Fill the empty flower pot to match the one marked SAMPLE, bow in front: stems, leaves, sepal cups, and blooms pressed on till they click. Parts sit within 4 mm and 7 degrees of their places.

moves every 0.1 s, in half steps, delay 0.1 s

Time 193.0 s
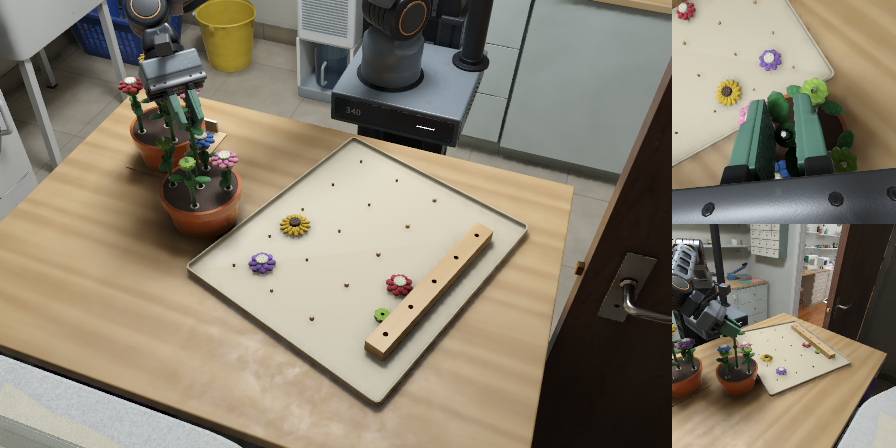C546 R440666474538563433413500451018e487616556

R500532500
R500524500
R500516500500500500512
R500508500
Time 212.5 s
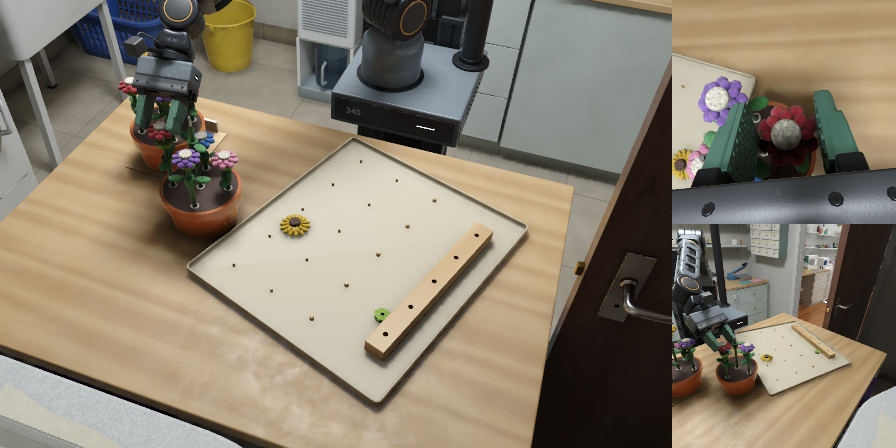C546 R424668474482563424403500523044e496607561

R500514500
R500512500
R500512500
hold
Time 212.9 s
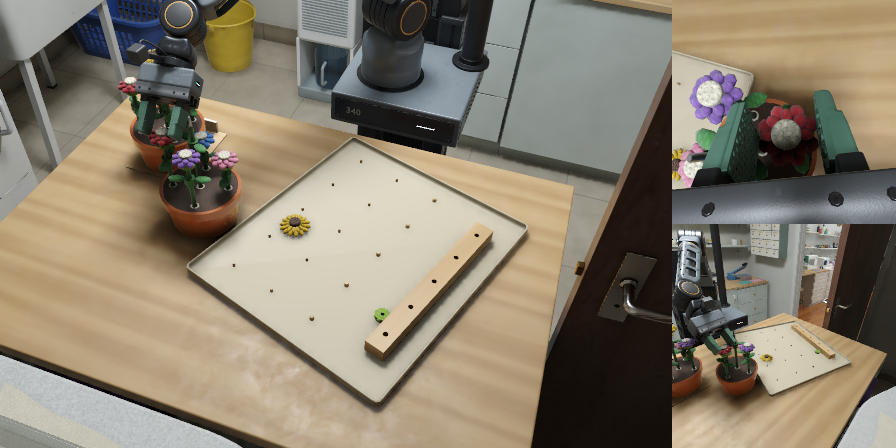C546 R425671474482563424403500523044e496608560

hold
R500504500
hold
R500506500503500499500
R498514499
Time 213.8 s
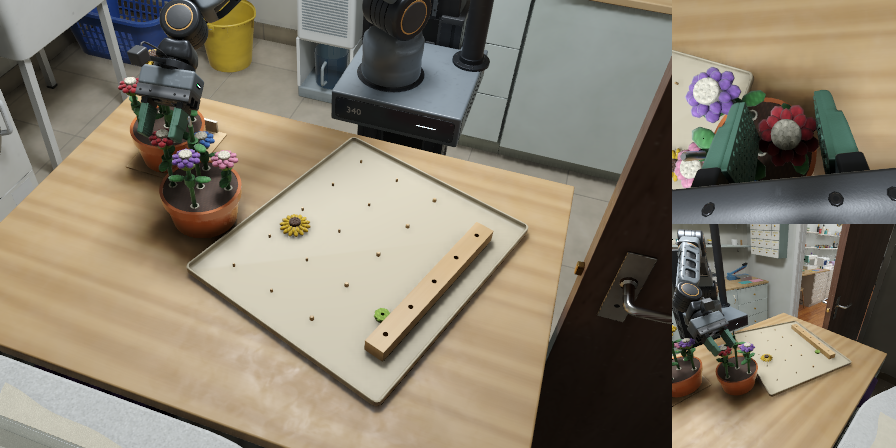C546 R425672475482562424403500523044e496608560

R499532497
R499520497504500497500
R499508497
R499504497
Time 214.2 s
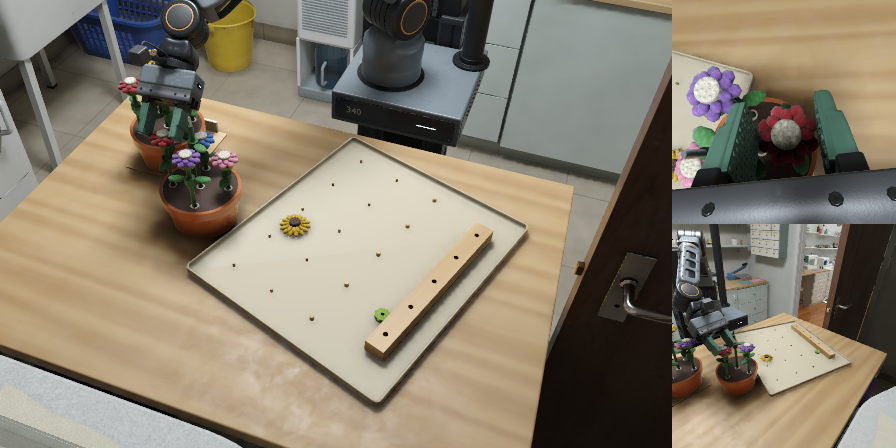C546 R425672475482562424403500523044e496608560

hold
hold
R500502500500500500511
R500500500
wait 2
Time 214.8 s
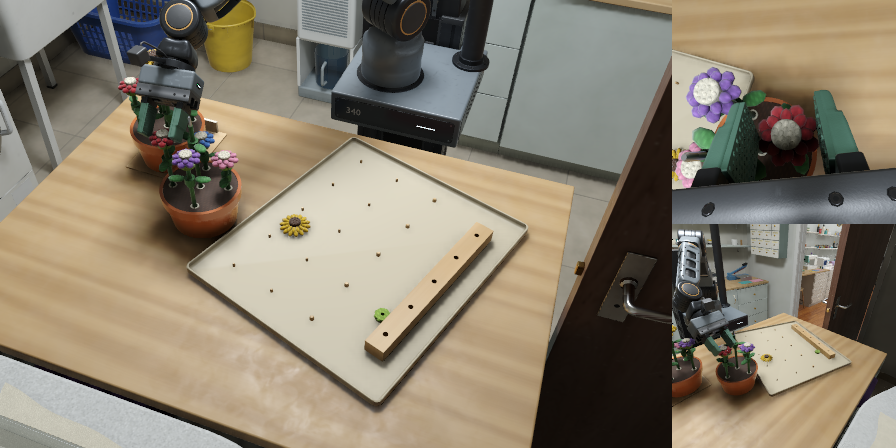C546 R425672475482563424403500523044e496608560

hold
hold
hold
hold
R500474500
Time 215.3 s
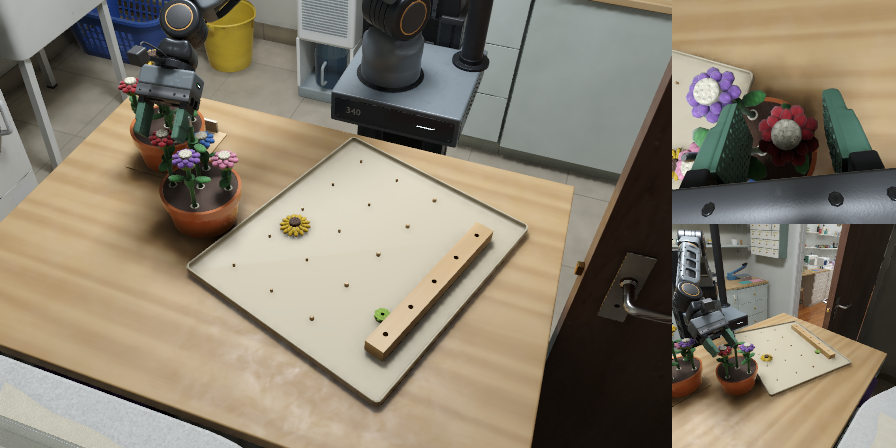C546 R425672474482563425403500523055e496608560

R501446498
R511426492500496500500
R526422482499490502500
R553452465497482501500
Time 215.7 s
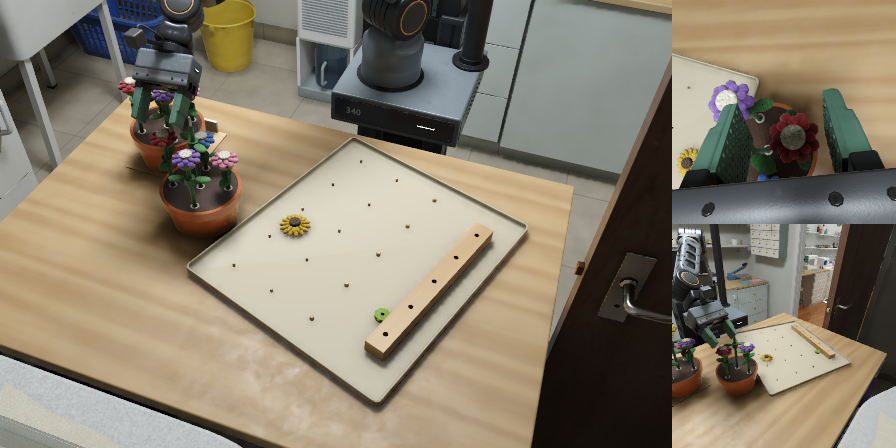C546 R426659473483563424402500522055e499605562

R580486450496474500494
R590518444496470500500
R587530445493470501490
R586540447494470499500
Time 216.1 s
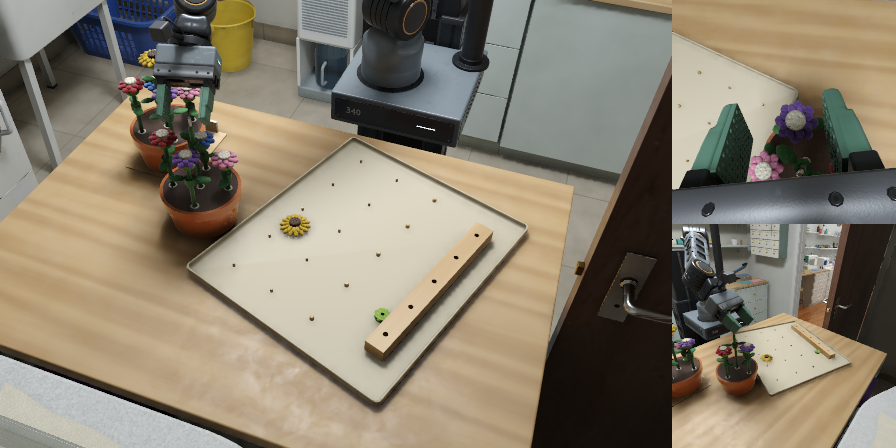C546 R443658463498560420400500502049e503605559

R585544449494470499494
R582546449494468499500
R582548449494468499496
R585548449492468498500
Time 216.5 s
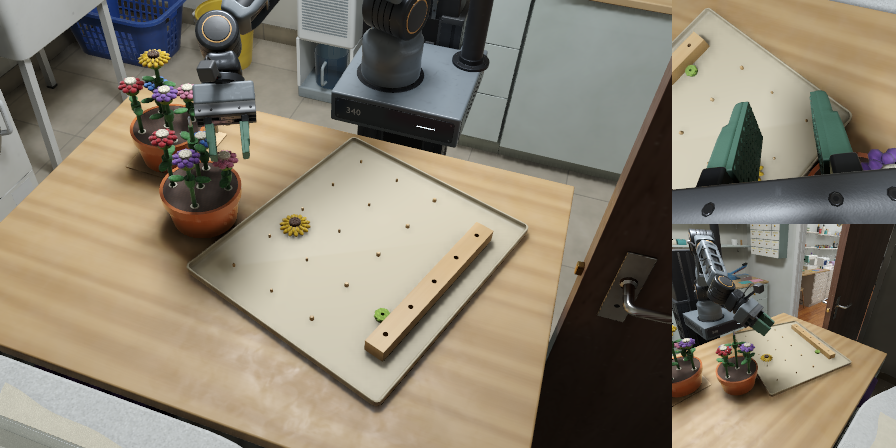C546 R462667451518557419402500479035e503609551

R584548450493470496495
R583548452495470497500
R581546451495470497500
R581546451495470497500
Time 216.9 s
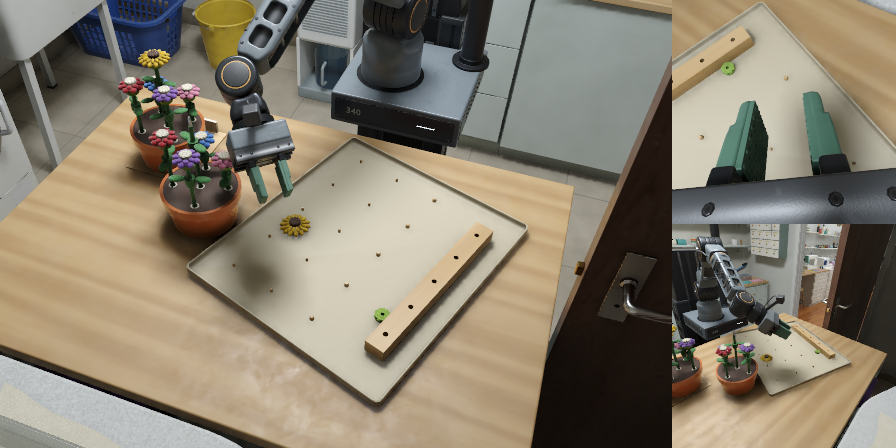C546 R480678440537553423410500457030e503616541

R581548451495472497500
R581548451496472495500
R581546451496474495500
R580548450495476497500
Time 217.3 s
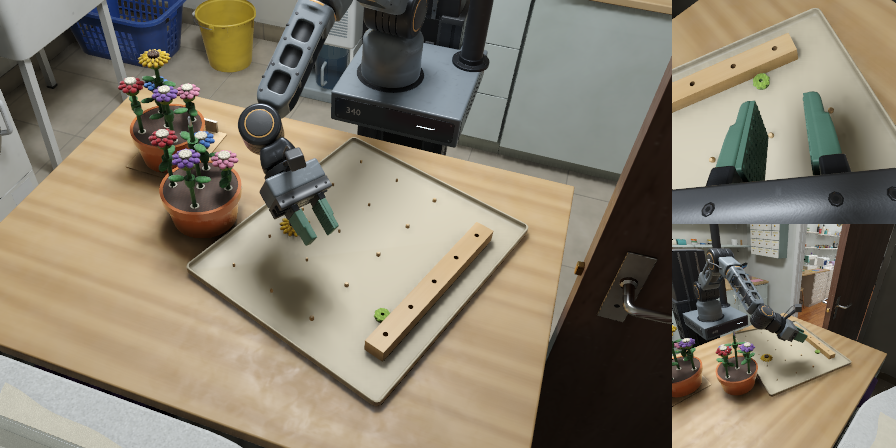C546 R498688429554549432421501438030e505628530

R579550452495478497500
R571550457497482496500
R561548463499486497500
R545542472498490499500
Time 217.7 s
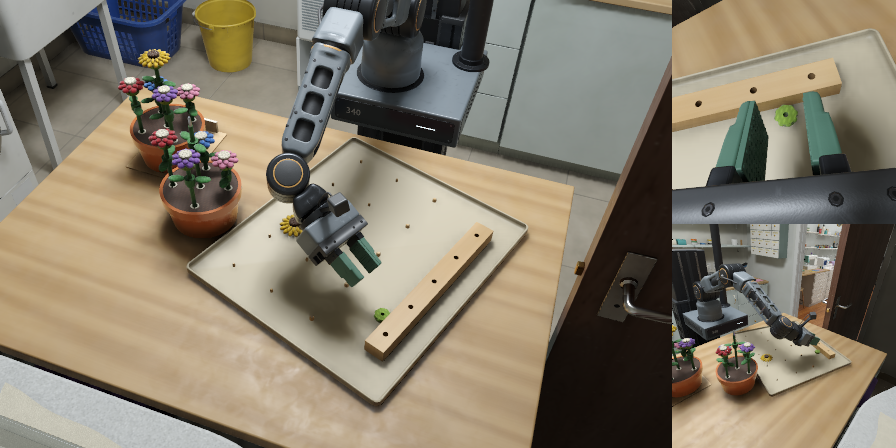C546 R515700419566546440432501427030e509642520

R526534482500494500500
R512522491
R505512496
R501504498
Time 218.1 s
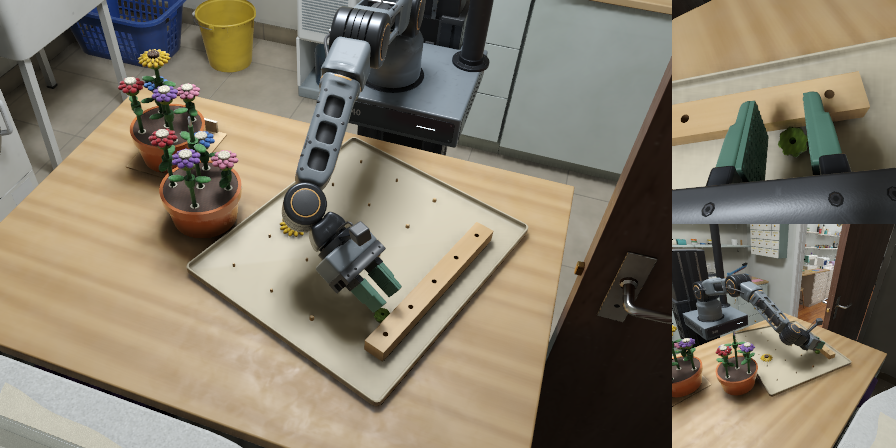C546 R520706415568546443435501424030e510649517

R500502500
hold
hold
hold
R499508502500500500470
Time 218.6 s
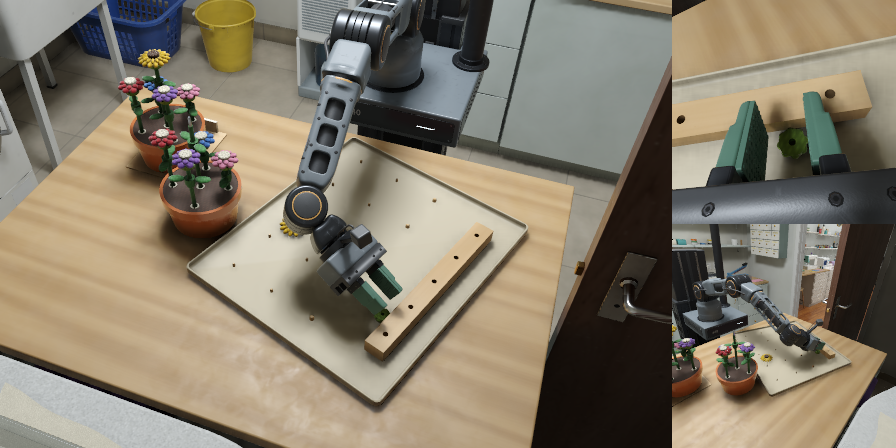C546 R520707415568546443435501424030e510649517

R499518502
R498522499
R498518499497500501500
R500516500
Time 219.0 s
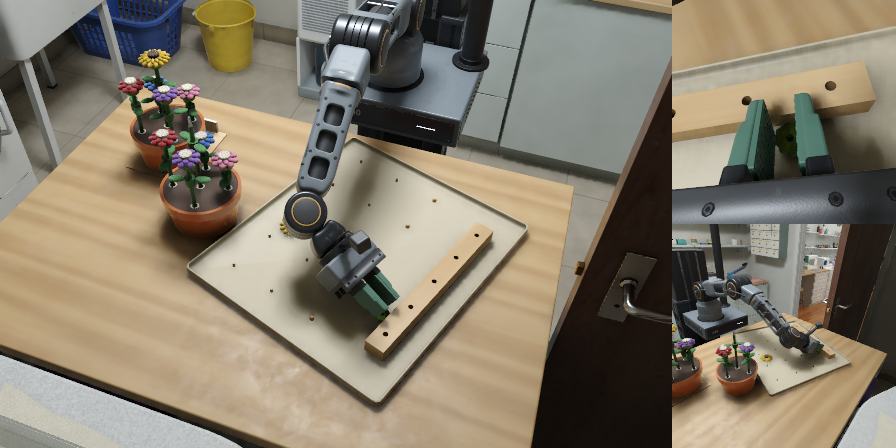C546 R520711415568546442435500424010e510651517

R499516502500500500500
R499512502
R495510504
R491510509500502500500
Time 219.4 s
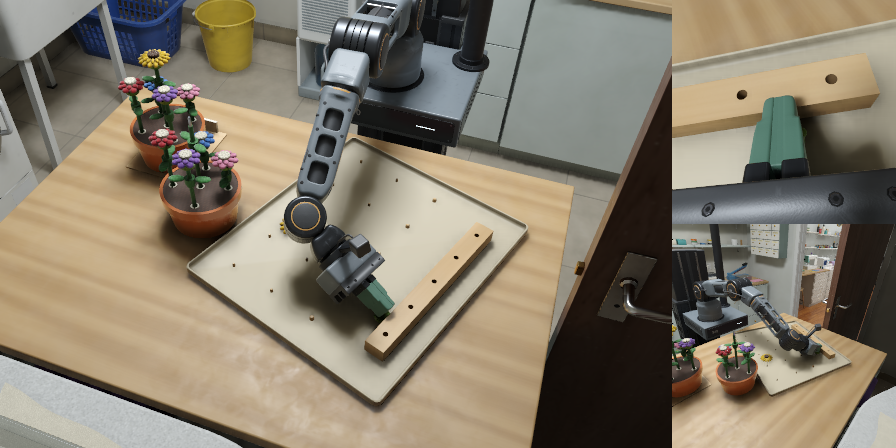C546 R520712415568545442435500424000e510652516

R483510514502504501500
R480510516
R482510515
R483510514504502502500
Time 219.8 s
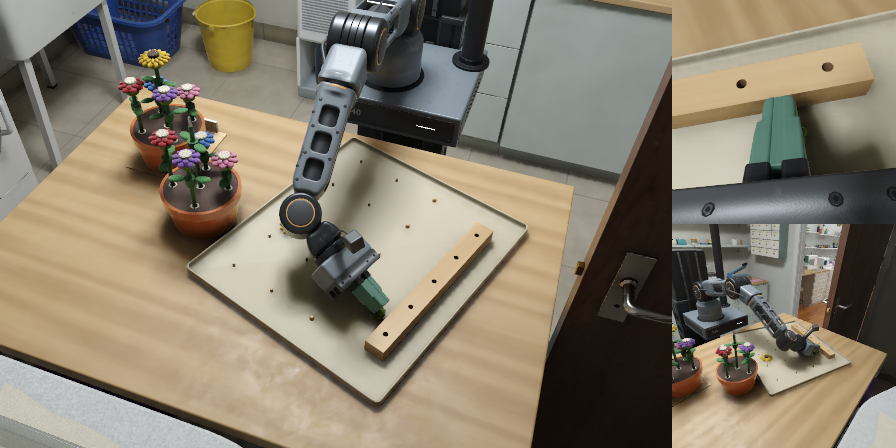C546 R518712417567544441434500425000e509650517

R483508514
R488502509504502502500
R493494505
R496492503
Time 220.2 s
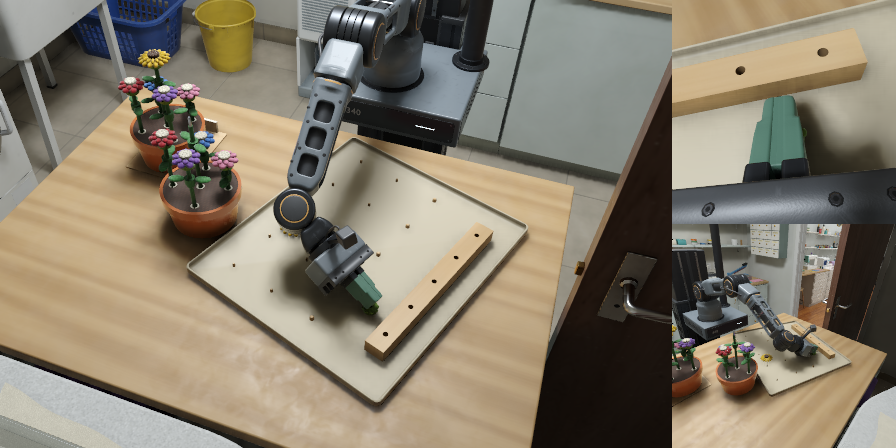C546 R515712419566545440433501426000e508648518

hold
hold
hold
R503488499503500504510
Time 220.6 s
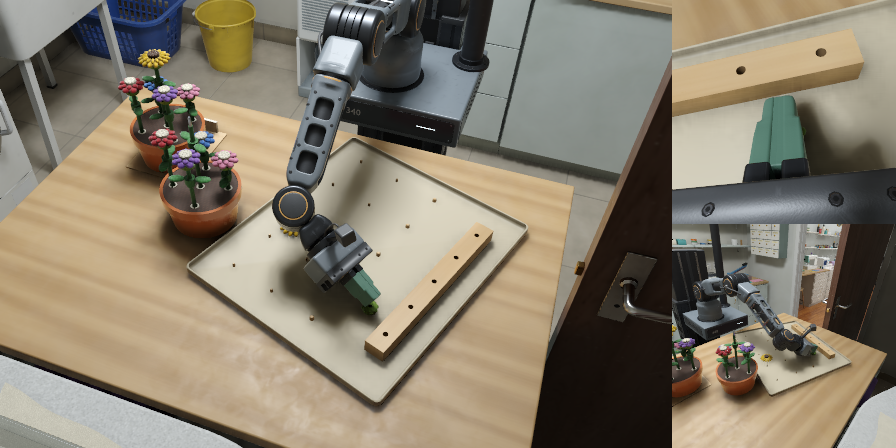C546 R515711419566546440433500426000e508647519

R504478497507500508534
R505480496511500513500
R506490494514500517540
R507494495513500514537
